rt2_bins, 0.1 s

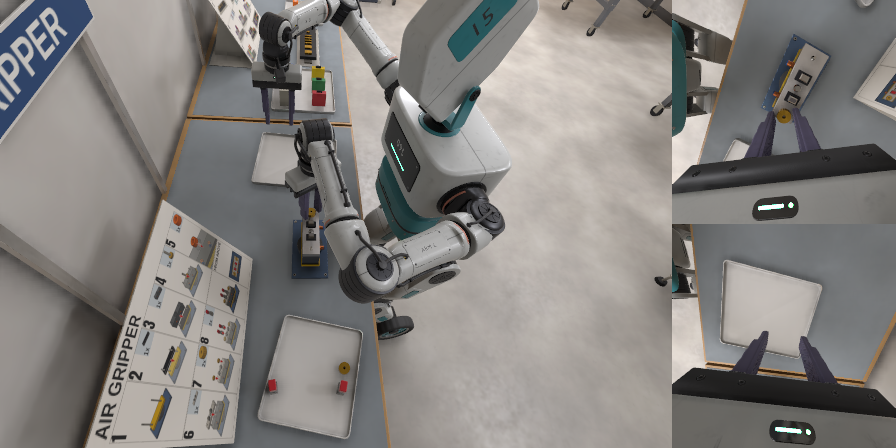R 419 -266 1029, 0 0 -100, 99 -17 0, 58. L 378 44 974, 0 0 -100, 91 42 0, 32. Base. Camera 499 542 1676, -21 -52 -83, -97 22 10

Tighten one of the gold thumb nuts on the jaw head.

0 128 128 128 128 128 128 140 128 128 130 128 128 162 190 128 128 128
